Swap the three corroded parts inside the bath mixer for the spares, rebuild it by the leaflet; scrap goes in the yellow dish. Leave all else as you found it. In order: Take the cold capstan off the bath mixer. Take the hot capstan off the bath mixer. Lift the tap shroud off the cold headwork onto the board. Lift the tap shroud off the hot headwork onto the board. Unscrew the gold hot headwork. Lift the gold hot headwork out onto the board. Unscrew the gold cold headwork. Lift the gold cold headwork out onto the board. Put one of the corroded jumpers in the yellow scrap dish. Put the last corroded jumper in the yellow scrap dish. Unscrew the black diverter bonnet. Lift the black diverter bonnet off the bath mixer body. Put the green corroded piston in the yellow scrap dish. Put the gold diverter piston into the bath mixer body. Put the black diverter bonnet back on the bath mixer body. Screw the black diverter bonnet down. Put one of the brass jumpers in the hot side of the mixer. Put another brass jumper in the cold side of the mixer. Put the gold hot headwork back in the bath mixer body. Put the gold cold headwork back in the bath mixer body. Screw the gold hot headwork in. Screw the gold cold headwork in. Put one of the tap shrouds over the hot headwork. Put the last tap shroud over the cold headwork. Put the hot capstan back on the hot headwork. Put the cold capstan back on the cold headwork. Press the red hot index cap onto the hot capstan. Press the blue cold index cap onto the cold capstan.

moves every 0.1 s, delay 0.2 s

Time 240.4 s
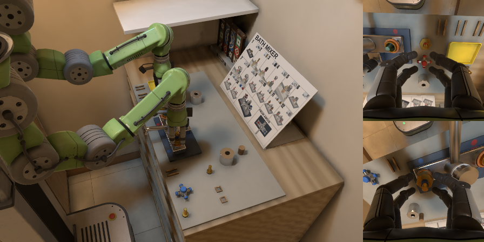C546 R498699422500600500518500598037t518474647i518527647m482526647r482473647e441654372 L482693481500600500467500594023t519519647i518480647m482480647r482520647e411644453

R499500500501558500500
R499502500500559500500
R499504501500557500500t500503500i500497500m500497500r500503500
R499506501500547500500t500509500i500491500m500494500r500509500
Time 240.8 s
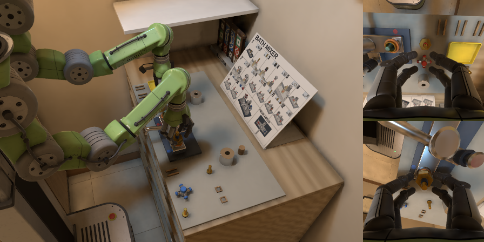C546 R498699422500600500587500550037t518474647i518527647m482526647r482473647e442657372 L482693481500600500467500594023t519519647i518480647m482480647r482520647e411644453

R498507501500534500500t500505500i500490500r500505500
R498504500500518500500t500505500i500495500m500494500r500506500
R499501499500506499500t500504500i500499500m500494500r500505500
R499500499t500505499i500493498m500494498r500507498
